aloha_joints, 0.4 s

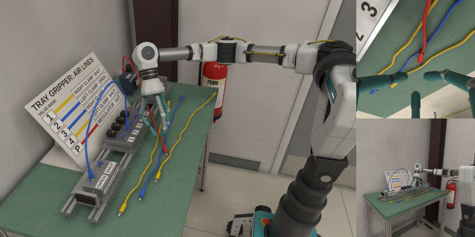R joints 83 20 -75 60 -74 94 28, 584 45 90, -31 40 -86, -94 -25 22, 30, tips 0 -21 199, 18 11 199, -18 11 200. Torso joints 312. Camera 330 738 740, 21 -76 -62, -96 -27 1
[1.454, 0.350, -1.308, 1.041, -1.294, 1.643, 0.496, 0.17, 0.000, -0.021, 0.199, 0.018, 0.011, 0.199, -0.018, 0.011, 0.200, 0.312]

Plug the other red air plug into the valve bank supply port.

[1.479, 0.406, -1.393, 1.364, -1.547, 1.512, 0.352, 0.17, 0.000, -0.021, 0.199, 0.018, 0.011, 0.199, -0.018, 0.011, 0.200, 0.312]
